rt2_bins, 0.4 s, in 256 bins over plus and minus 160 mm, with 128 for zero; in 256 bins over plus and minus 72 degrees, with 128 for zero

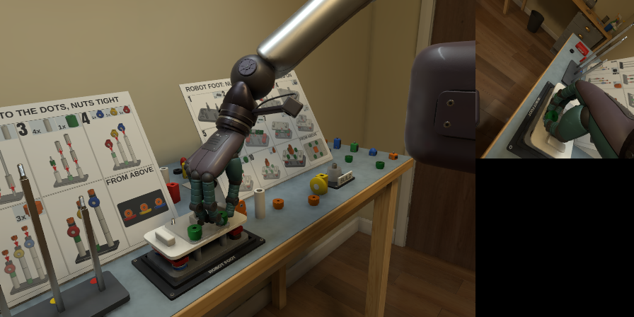R 429 108 77, 0 -2 -100, -6 100 -2, 14, tips 18 31 124, 24 59 125, 6 60 125, -10 43 56, -22 42 51. Base. Camera 52 398 329, 71 -63 -31, -68 -73 -6

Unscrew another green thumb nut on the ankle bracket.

0 127 129 127 128 128 209 255 128 133 126 128 123 126 127 125 127 128 128 128 128 128 128 128 128 128
